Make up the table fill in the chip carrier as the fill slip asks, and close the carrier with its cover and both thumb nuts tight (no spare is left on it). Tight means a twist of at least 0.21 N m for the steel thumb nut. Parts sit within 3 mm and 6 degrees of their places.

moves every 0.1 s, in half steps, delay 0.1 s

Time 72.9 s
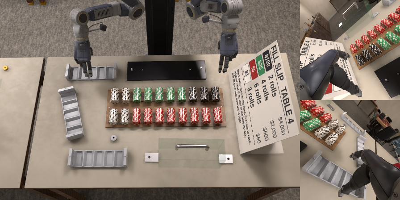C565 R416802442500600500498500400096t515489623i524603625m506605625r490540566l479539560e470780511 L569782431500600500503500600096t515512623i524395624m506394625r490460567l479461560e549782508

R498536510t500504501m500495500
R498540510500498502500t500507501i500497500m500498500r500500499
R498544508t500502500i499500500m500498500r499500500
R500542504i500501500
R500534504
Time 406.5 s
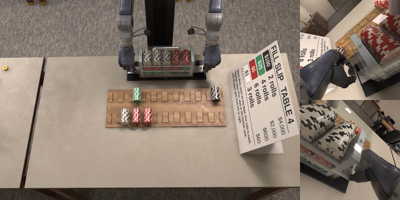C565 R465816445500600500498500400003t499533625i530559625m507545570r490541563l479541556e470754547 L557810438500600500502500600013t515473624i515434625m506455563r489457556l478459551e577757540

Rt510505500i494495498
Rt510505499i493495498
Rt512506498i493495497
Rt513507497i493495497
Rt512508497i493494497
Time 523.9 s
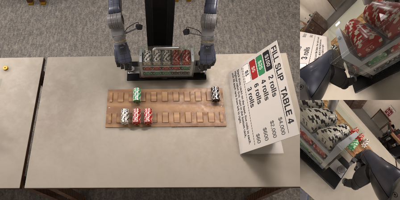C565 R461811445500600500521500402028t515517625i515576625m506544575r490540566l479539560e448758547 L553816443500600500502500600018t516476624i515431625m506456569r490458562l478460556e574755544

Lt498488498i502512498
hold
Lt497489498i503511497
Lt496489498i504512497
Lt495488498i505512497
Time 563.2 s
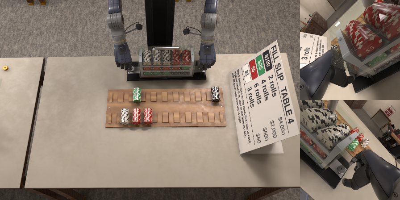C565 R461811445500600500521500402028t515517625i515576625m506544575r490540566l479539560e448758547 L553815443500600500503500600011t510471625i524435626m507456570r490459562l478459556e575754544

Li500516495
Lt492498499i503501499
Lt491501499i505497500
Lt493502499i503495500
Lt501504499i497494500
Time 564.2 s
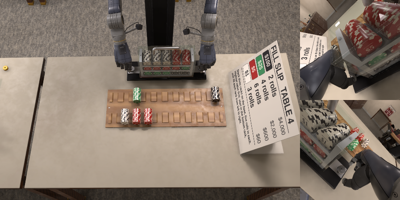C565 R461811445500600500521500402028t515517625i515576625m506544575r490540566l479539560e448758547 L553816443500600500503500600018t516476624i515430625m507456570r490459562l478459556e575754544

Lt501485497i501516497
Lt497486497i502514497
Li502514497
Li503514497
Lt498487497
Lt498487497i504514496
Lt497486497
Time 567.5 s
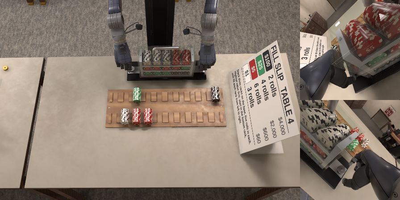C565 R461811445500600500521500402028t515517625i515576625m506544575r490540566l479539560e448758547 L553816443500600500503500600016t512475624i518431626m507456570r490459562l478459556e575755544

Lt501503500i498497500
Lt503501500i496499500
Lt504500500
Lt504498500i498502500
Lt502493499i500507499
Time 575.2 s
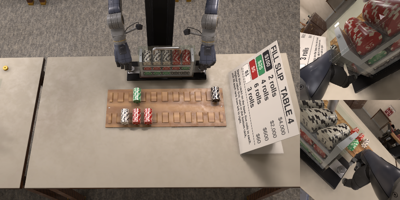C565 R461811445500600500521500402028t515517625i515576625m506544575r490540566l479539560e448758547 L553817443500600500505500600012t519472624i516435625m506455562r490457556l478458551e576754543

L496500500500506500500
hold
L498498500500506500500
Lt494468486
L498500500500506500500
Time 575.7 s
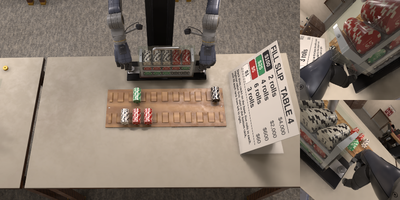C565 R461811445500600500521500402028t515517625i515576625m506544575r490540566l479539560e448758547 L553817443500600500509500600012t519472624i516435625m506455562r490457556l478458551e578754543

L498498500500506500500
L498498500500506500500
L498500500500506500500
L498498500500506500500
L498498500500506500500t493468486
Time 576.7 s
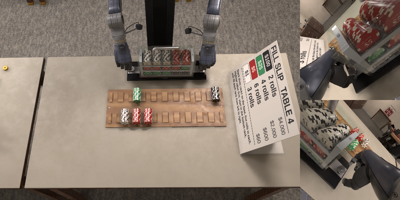C565 R461811445500600500521500402028t515517625i515576625m506544575r490540566l479539560e448758547 L553817443500600500511500599012t517472624i516435625m506455562r490457556l478458551e579754542

hold
Lt496483495i503518494
Lt499500500i500501500
Lt500502500i500499500
Lt499502500i500497500
Lt499503500i500497500
Lt498506500i500494500m500501503r500501502l500501501
Lm500501507r500503503l501502505
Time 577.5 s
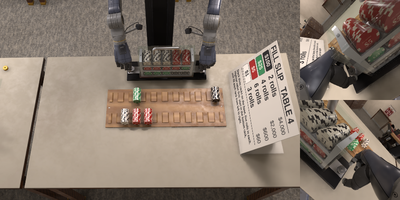C565 R461811445500600500521500402028t515517625i515576625m506544575r490540566l479539560e448758547 L553817443500600500512500599018t518476624i516431625m506455563r490457556l478458551e580754542

Lt498503500i500497500m500502507r500502506l500501503
Lm500501507r500501504l501501506
Lm500500505
Lm500499504r500500502l501501504
Lr500500502
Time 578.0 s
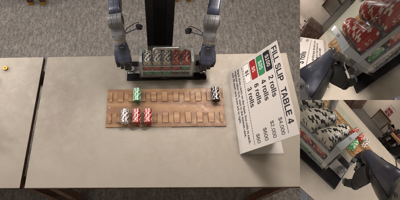C565 R461811445500600500521500402028t515517625i515576625m506544575r490540566l479539560e448758547 L553817443500600500512500599023t516480624i515427625m506457572r490459562l479460558e580754542

Lr500500502
Lr500500502
Lr500500502
R498498500t500493500i500508500 L500496500t499508500i499491500r500500502
R494492498500502500500t500484500i500516500 L500488500t499517500i499483500
R488486498500504500500t500477500i500523500 L502478500t500524500i500476500
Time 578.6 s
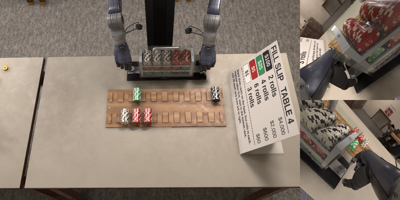C565 R461810445500600500520500402038t515511625i515584626m506544575r490540566l479539560e448758547 L553816443500600500512500599035t515487624i515419626m506456574r490460566l479461559e580754542

R484480498500504500500t500478498i500522498 L506470500500498500500t500525499i500476498
R478474497500506500500t500485498 L512464498
R472466493500506500500 L520456496
R468464491500506500500 L528452491
R466464491500506500500 L532454489
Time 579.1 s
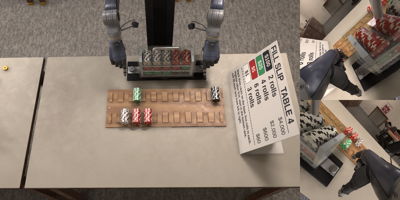C565 R454802443500600500515500401072t515488623i515605624m506544575r490540566l479539560e449760545 L557805442500600500511500599071t515512623i515395624m506456574r490460566l479461559e582752542

R464464491500508500500 L536456487
R464464491500508500500 L538456487
R466466491500506500500 L536456487
R468466491500506500500 L534460489
R470470491 L528464491
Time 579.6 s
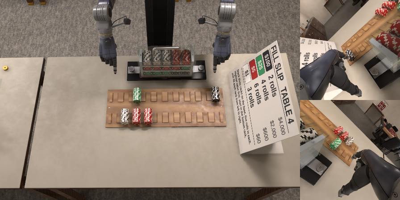C565 R445792441500600500509500400072t515488623i515605624m506544575r490540566l479539560e451765539 L567793438500600500512500599071t515512623i515395624m506456574r490460566l479461559e587752539

R476476493500504500500 L524472491
R482484496 L518480494
R488490498 L510486498e510498494
R494492500 L506492500e508496498
L502496500
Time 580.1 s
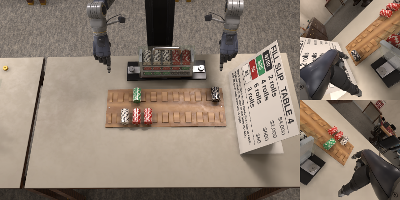C565 R440788439500600500507500400072t515488623i515605624m506544575r490540566l479539560e452768534 L572788437500600500512500599071t515512623i515395624m506456574r490460566l479461559e590753537

R498500500500502500500
hold
R500500500
hold
hold
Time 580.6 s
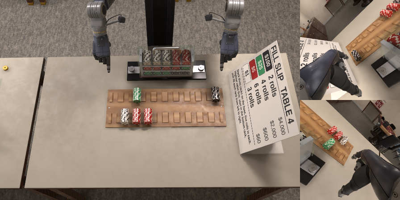C565 R440788439500600500506500400072t515488623i515605624m506544575r490540566l479539560e452768534 L572788437500600500512500599071t515512623i515395624m506456574r490460566l479461559e590753537

hold
hold
hold
hold
hold
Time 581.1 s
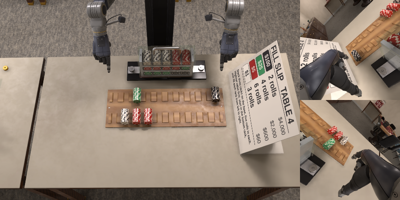C565 R440788439500600500506500400072t515488623i515605624m506544575r490540566l479539560e452768534 L572788437500600500512500599071t515512623i515395624m506456574r490460566l479461559e590753537

hold
hold
hold
hold
hold
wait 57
done
